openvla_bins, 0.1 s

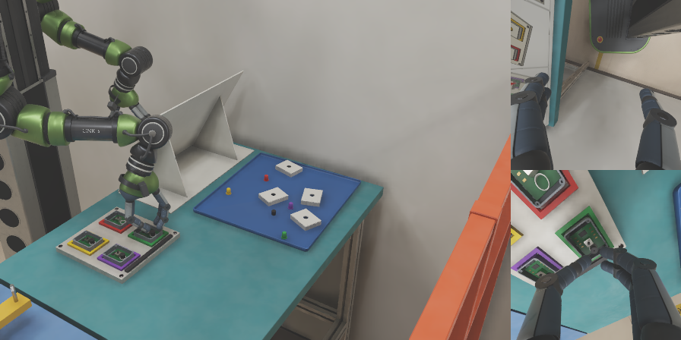R -250 131 1314, 17 86 48, 86 -37 36, 12, tips 0 -15 145, 12 14 146, -12 14 146. L -382 -119 1687, 11 88 46, -93 -8 36, 126, tips 0 75 145, 12 -74 147, -12 -74 147. Base. Camera 1695, 1 -86 -50

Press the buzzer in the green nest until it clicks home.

130 127 131 129 125 127 25 128 128 128 128 128 128 128 128 128 128 128 128 128 128 128 255 128 128 128 128 128 128 128 128 128 128 128 128
